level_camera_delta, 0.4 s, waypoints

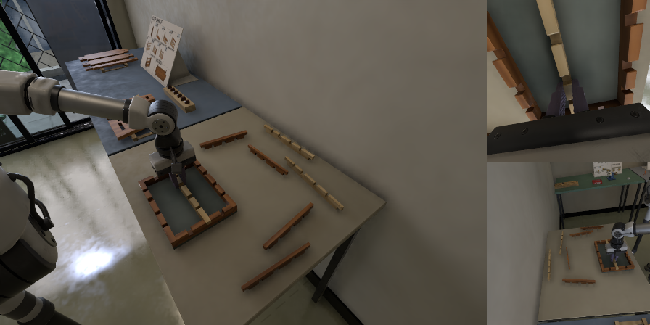R -198 512 485, -2 100 3, -81 0 -59, 13. Base. Camera 542, -1 67 74, 100 1 0

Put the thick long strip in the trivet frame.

R501500500500500500519
